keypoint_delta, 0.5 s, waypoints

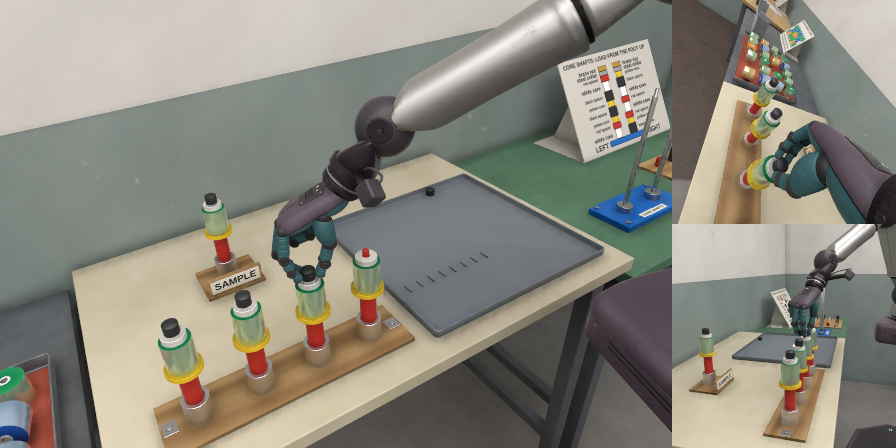R -72 437 570, -2 100 0, -100 -2 -4, 16, tips 14 31 125, 24 62 126, 6 62 125, -10 42 56, -22 41 51. Base. Camera 628, -4 53 84, 100 7 0

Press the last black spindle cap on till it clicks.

R512480521514500494487499504t500494499i500508500m501507500r500498506l501498507
